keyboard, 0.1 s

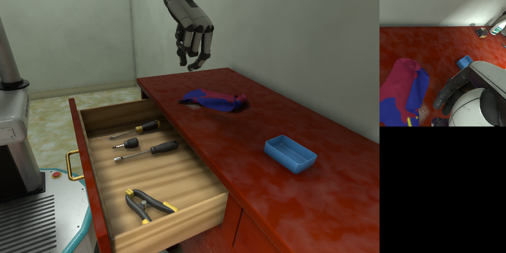R 8 208 716, -11 99 5, 83 12 -55, 14, tips 21 49 177, 33 84 178, 9 84 178, -14 57 94, -30 56 85. Camera 1111, 3 52 85, 100 -5 0

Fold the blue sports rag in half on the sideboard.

> d5 f8 w5 k1 e4 l1
